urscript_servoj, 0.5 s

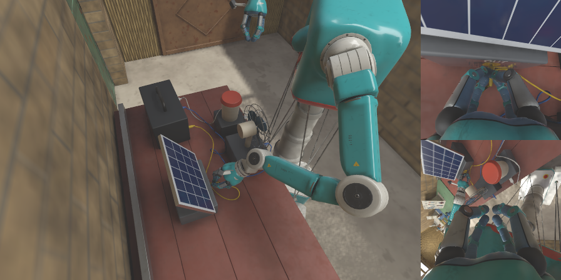R joints 95 39 -68 118 -80 59 59, 310 48 388, -5 54 -84, -77 -56 -31, 13, tips 0 -14 123, 13 0 123, 0 13 123, -14 0 123. L joints -29 61 -15 121 0 -47 -130, 302 496 56, 64 24 -73, 77 -12 63, 1, tips 0 2 120, 6 0 123, 0 -13 121, -13 0 121. Torso joints 554. Base. Camera 189 866 848, 20 -56 -80, -95 -32 -1
servoj([1.6505, 0.6874, -1.1854, 2.0636, -1.3899, 1.0301, 1.0248]) # right
rq_move(229) # right
set_thumb([0.000, -0.014, 0.123]) # right
set_index([0.013, 0.000, 0.123]) # right
set_middle([0.000, 0.013, 0.123]) # right
set_ring([-0.014, 0.000, 0.123]) # right
servoj([-0.5040, 1.0731, -0.2545, 2.1150, 0.0048, -0.8193, -2.2649]) # left
rq_move(252) # left
set_thumb([0.000, 0.002, 0.120]) # left
set_index([0.006, 0.000, 0.123]) # left
set_middle([0.000, -0.013, 0.121]) # left
set_ring([-0.013, 0.000, 0.121]) # left
set_torso([0.554])
set_base([0.000, 0.000, 0.0000])

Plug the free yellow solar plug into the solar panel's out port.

servoj([1.6490, 0.6825, -1.1879, 2.0555, -1.3900, 1.0304, 1.0199]) # right
rq_move(228) # right
set_thumb([0.000, -0.013, 0.123]) # right
set_index([0.012, 0.000, 0.123]) # right
servoj([-0.4721, 1.0668, -0.2527, 2.0756, 0.0301, -0.8059, -2.2899]) # left
rq_move(255) # left
set_thumb([0.000, -0.021, 0.100]) # left
set_index([-0.032, 0.000, 0.083]) # left
set_middle([0.000, 0.022, 0.090]) # left
set_ring([0.022, 0.000, 0.090]) # left
